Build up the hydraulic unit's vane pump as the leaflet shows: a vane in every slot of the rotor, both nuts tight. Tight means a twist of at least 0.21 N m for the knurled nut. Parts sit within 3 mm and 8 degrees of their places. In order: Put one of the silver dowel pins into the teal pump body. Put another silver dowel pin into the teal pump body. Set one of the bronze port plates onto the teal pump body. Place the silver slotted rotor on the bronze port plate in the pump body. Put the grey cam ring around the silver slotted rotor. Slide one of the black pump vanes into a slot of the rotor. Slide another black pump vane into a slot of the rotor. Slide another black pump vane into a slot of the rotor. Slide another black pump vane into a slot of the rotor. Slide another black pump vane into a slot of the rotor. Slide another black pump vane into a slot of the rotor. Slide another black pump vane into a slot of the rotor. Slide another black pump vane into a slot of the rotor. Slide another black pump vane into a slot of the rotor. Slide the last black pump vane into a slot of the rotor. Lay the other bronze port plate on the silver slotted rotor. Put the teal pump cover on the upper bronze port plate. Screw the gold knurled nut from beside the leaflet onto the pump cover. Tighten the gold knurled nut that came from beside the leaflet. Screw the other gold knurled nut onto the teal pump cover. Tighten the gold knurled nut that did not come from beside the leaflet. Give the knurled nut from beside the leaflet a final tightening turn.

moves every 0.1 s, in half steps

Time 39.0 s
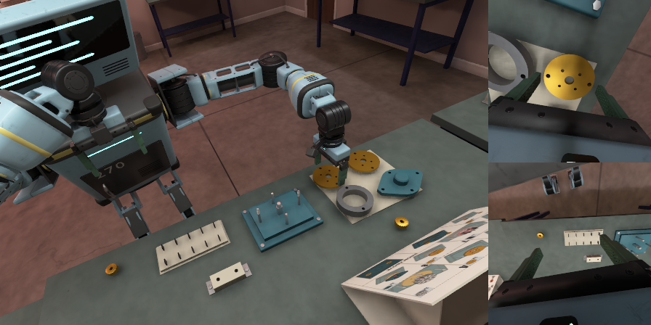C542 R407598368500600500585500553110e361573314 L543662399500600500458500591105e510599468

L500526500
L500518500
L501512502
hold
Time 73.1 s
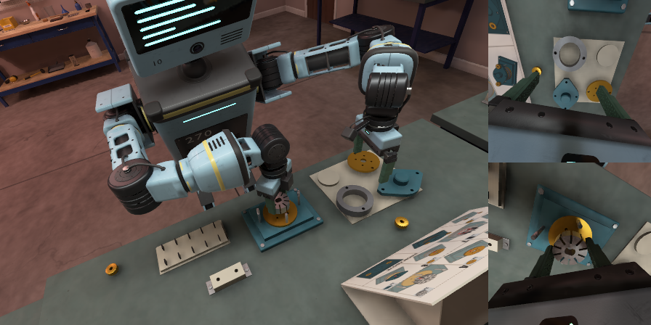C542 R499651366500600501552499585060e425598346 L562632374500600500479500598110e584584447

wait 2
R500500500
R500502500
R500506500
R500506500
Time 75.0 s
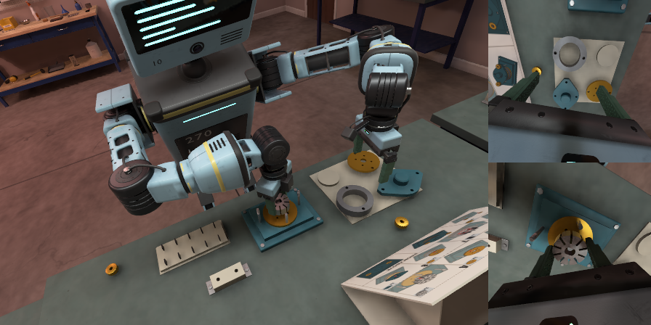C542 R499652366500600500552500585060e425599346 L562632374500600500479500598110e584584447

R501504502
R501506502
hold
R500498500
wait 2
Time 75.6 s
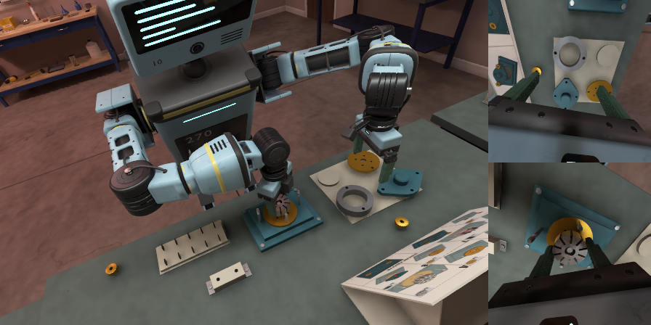C542 R500654366500600500552499585060e425600346 L562632374500600500479500598110e584584447

R500500500
R500502500
R500506500
R500510500
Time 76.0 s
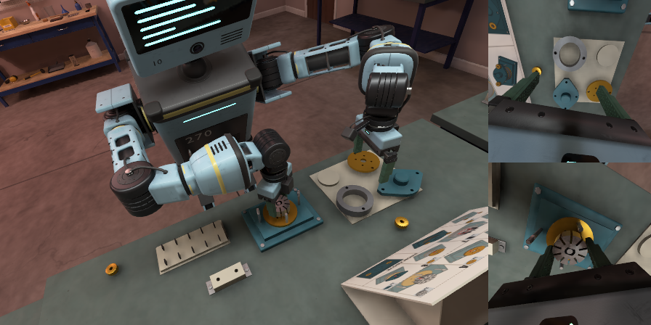C542 R500655366500600501552499585060e425600346 L562632374500600500479500598110e584584447

R500512500
R499512498
R498512501
R498510501
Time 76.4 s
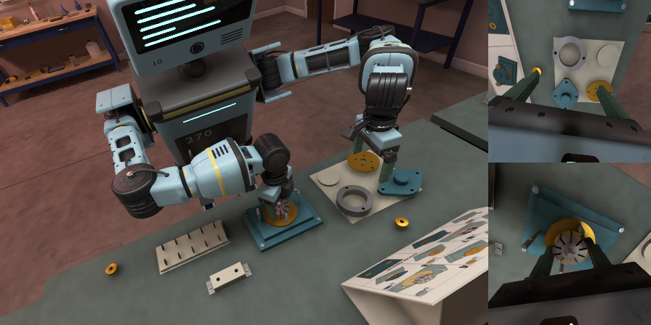C542 R499658366500600501552499585060e425602346 L562632374500600500479500598110e584584447

R500508500
R500506500
hold
R500508500
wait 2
R500506500
R500504500
R500502500
R500498500
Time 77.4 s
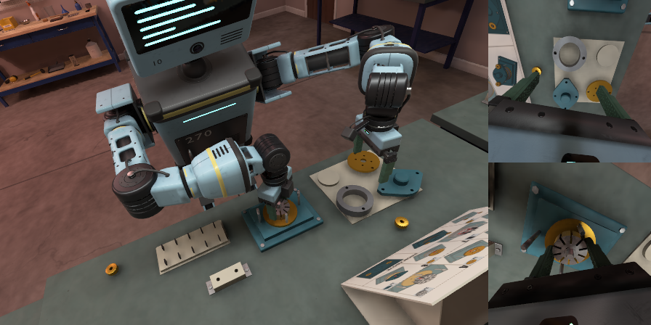C542 R499658366500600500552500585060e425602346 L562632374500600500479500598110e584584447

R500496500
R503494501
hold
R500496500
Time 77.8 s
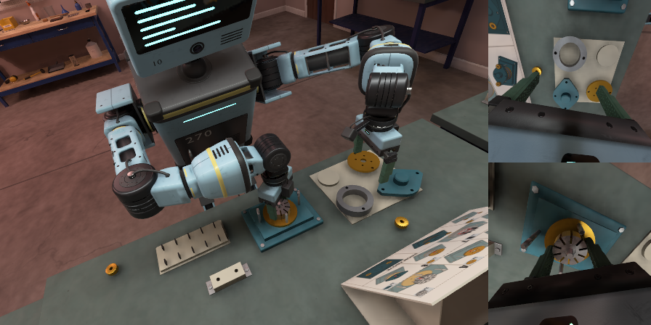C542 R500658366500600500552499585060e425602346 L562632374500600500479500598110e584584447

hold
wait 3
R500500500
R500502500
R500502500
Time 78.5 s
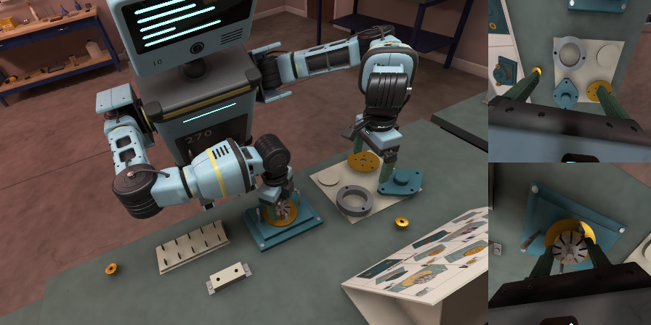C542 R500658366500600500552499585060e425602346 L562632374500600500479500598110e584584447

R500504500500500500514
R500504500500500500513
hold
hold
R501498502500500500503
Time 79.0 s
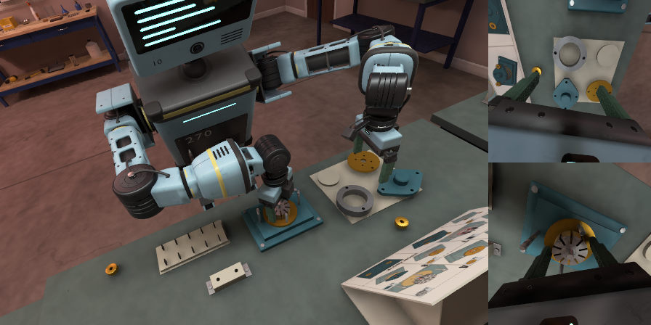C542 R500659366500600500552500585073e425603346 L562632374500600500479500598110e584584447

R501492502
R500484500
R500470500
R498456501
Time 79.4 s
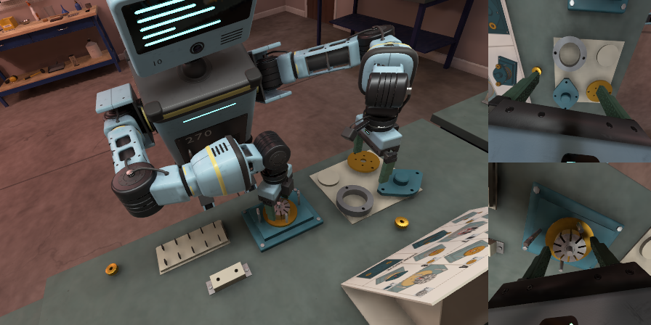C542 R500655366500600500552500585076e425601346 L562632374500600500479500598110e584584447

R497446499
R492442496500502500495
R475448496
R456456495500504500487
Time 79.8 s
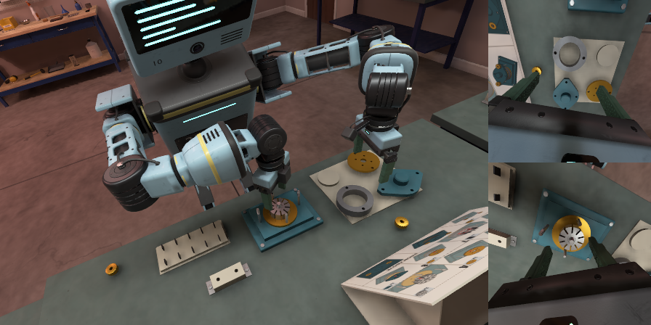C542 R497643365500600500553500585071e423595345 L562632374500600500479500598110e584584447

R434468490500508500500
R419476488500510500490
R410482489501510502500
R408484487501510502491e412490482
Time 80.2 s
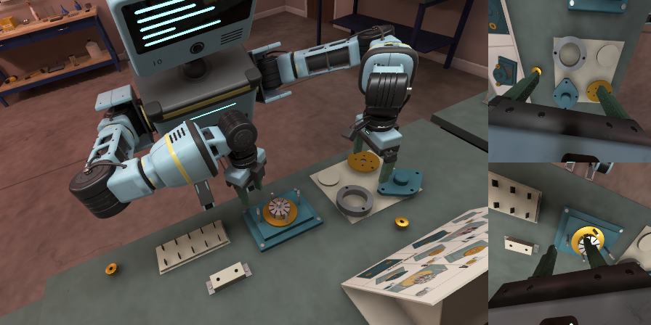C542 R481637363501600500559500581052e407592340 L562632374500600500479500598110e584584447

R408486487501510502500e410490487
R405484486501510502490e407492492
R406484488501510502500e405494497
R408484487501510502491
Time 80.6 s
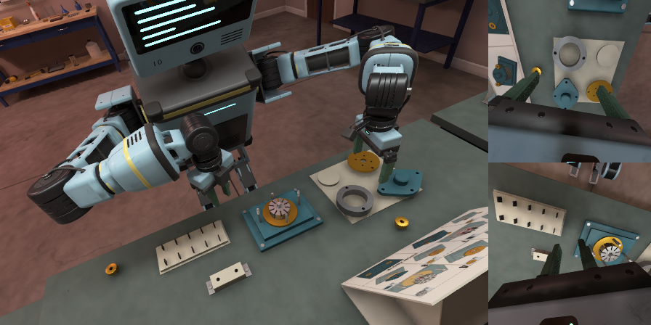C542 R460634361500600500565500576033e387590339 L562632374500600500479500598110e584584447

R410482487501510502500
R410486489501510502494
R421486489500508500500
R439490491500508500500
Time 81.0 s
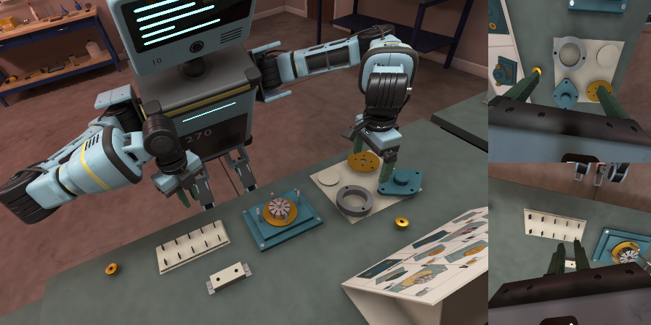C542 R443631358500600500569500572018e368591341 L562632374500600500479500598110e584584447

R461492493
R480496497501502502500
hold
R497500499500500500503
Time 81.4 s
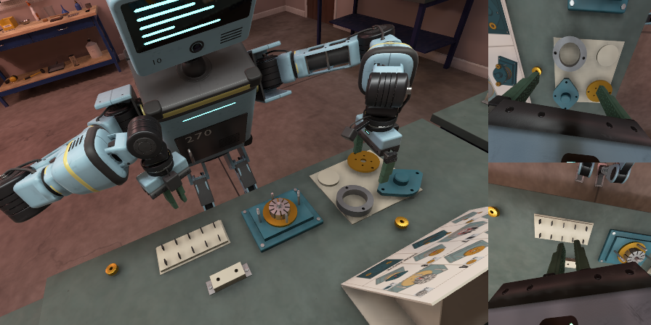C542 R436629357500600500572500570018e362591343 L562632374500600500479500598110e584584447

hold
R500500500500500500496
hold
hold
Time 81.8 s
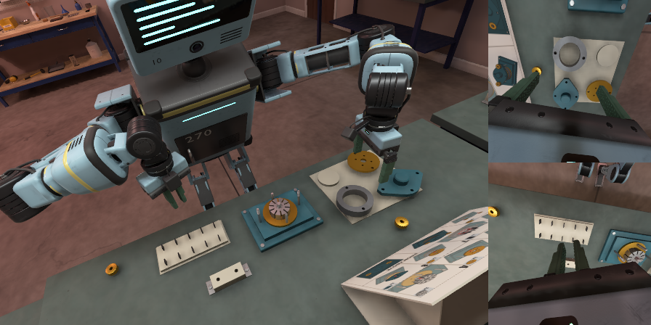C542 R436629357500600500572500570016e362591343 L562632374500600500479500598110e584584447

hold
L497506499
L495514498
L490534495500498500500
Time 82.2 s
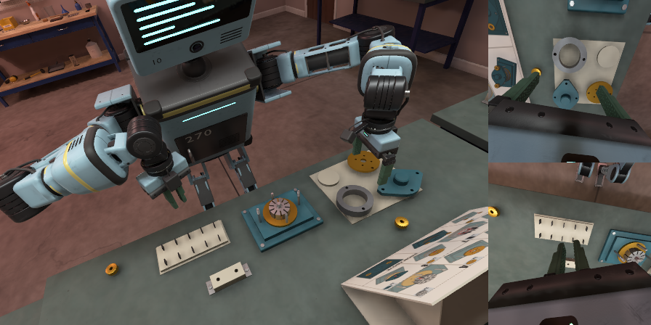C542 R436629357500600500572500570016e362591343 L561633374500600500479500598110e584584447

L485550493500496500500
L480562492500496500500
L478566493500496500500
L480564492500496500500
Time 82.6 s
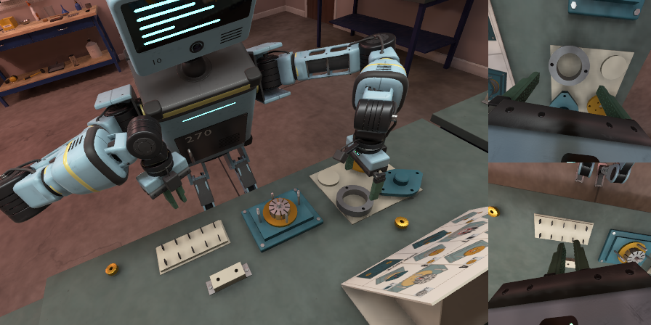C542 R436629357500600500572500570016e362591343 L556648372500600500476500597110e584589444

L484558491500496500500
L489540493
L493520498
L496508500498498501500
